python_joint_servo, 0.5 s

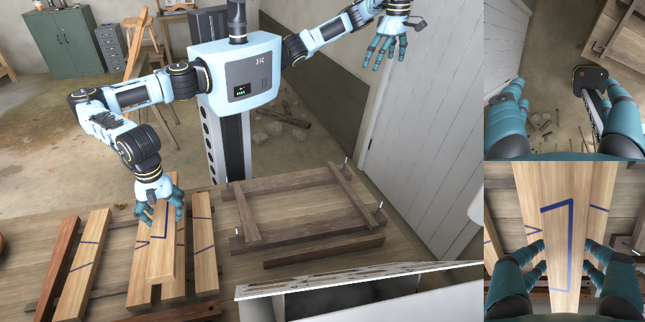R joints 88 95 -84 110 91 -94 -51, 377 -457 157, 0 0 -100, 39 92 -1, 51, tips 19 -33 130, 19 34 131, -19 34 131, -19 -33 131. L joints 141 68 -107 102 -64 115 -53, 390 336 372, 0 0 -100, 0 -100 0, 112, tips 19 66 131, 19 -66 131, -19 -66 131, -19 66 131. Torso joints 579. Base. Camera 880 -508 676, -68 40 -62, 54 84 -6
right.servo_j([1.534, 1.650, -1.470, 1.928, 1.592, -1.633, -0.891])
right.gripper.move(0.051)
right.move_thumb(0.019, -0.033, 0.130)
right.move_index(0.019, 0.034, 0.131)
right.move_middle(-0.019, 0.034, 0.131)
right.move_ring(-0.019, -0.033, 0.131)
left.servo_j([2.454, 1.185, -1.865, 1.783, -1.125, 2.014, -0.919])
left.gripper.move(0.112)
left.move_thumb(0.019, 0.066, 0.131)
left.move_index(0.019, -0.066, 0.131)
left.move_middle(-0.019, -0.066, 0.131)
left.move_ring(-0.019, 0.066, 0.131)
torso.move(0.579)
base.move(0.000, 0.000, 0.000)

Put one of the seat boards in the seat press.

right.servo_j([1.570, 1.283, -1.510, 1.943, 1.593, -1.623, -0.512])
right.gripper.move(0.036)
right.move_thumb(0.019, -0.003, 0.120)
right.move_index(0.019, -0.011, 0.111)
right.move_middle(-0.019, -0.011, 0.111)
right.move_ring(-0.019, 0.011, 0.111)
left.servo_j([2.441, 1.192, -1.852, 1.790, -1.129, 2.015, -0.917])
torso.move(0.581)
base.move(0.000, 0.000, 0.001)
